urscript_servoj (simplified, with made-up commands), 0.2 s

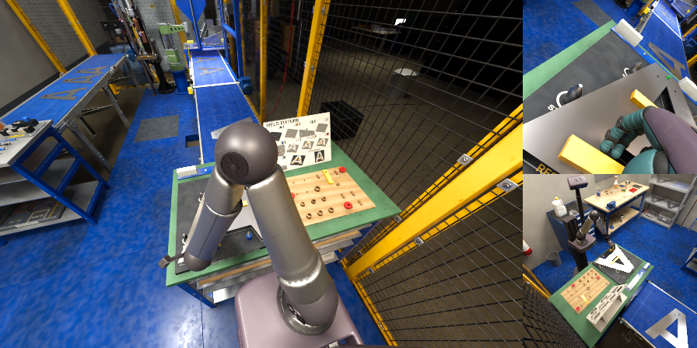R joints -28 33 31 130 80 -44 -39, 341 262 65, 1 0 -100, 100 3 1, 33, tips 15 22 124, 24 69 125, 6 71 125, -10 42 59, -22 41 54. Torso joints 727. Base. Camera 18 131 764, 66 -20 -72, -29 -96 0
servoj([-0.4872, 0.5755, 0.5390, 2.2738, 1.3909, -0.7765, -0.6754])
rq_move(168)
set_thumb([0.015, 0.022, 0.124])
set_index([0.024, 0.069, 0.125])
set_middle([0.006, 0.071, 0.125])
set_ring([-0.010, 0.042, 0.059])
set_little([-0.022, 0.041, 0.054])
set_torso([0.727])
set_base([0.000, 0.000, 0.0000])

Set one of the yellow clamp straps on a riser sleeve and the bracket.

servoj([-0.4852, 0.5727, 0.5398, 2.2705, 1.4037, -0.7725, -0.6894])
rq_move(138)
set_thumb([0.015, 0.018, 0.124])
set_index([0.024, 0.081, 0.125])
set_middle([0.006, 0.080, 0.125])
set_ring([-0.010, 0.041, 0.063])
set_little([-0.021, 0.041, 0.057])
set_base([0.000, 0.000, -0.0001])
